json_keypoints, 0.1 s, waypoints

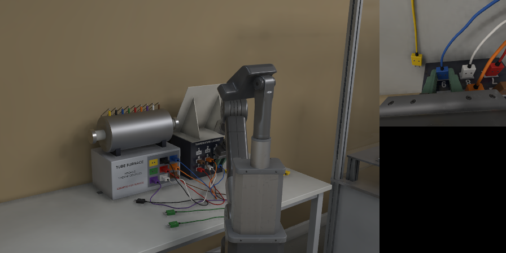R 764 17 61, 41 28 -87, -57 82 0, 24. Base. Camera -1227 218 781, 97 -2 -25, -2 -100 1
{"arm": {"points": [714.7, -16.4, 165.0, 776.2, -1.0, 60.8, 751.1, 35.2, 60.6]}, "base": [0.0, 0.0, 0.000]}

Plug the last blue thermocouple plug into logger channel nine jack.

{"arm": {"points": [714.5, -17.6, 164.7, 769.3, 8.6, 60.7, 757.8, 25.0, 60.7]}, "base": [-0.3, 0.6, 0.000]}
